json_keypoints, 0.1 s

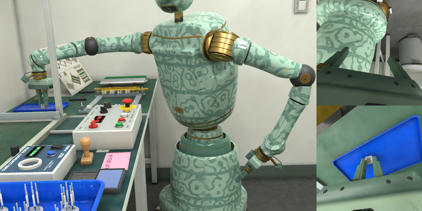R 626 -449 788, 0 0 -100, 58 -82 0, 19. L 28 258 485, 23 -59 -77, 93 37 -1, 110. Base. Camera 1120 1141 1165, -57 -78 -25, -80 60 -4
{"right": {"points": [625.9, -448.8, 908.4, 614.5, -432.9, 788.4, 637.0, -464.7, 788.4]}, "left": {"points": [0.5, 329.0, 577.9, 88.2, 282.3, 484.3, -32.6, 234.2, 485.4]}, "base": [0.0, 0.0, 0.000]}

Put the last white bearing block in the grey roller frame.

{"right": {"points": [625.4, -448.8, 910.9, 616.7, -436.5, 790.9, 634.1, -461.2, 790.9]}, "left": {"points": [0.5, 328.9, 577.9, 88.2, 282.2, 484.4, -32.5, 234.1, 485.4]}}
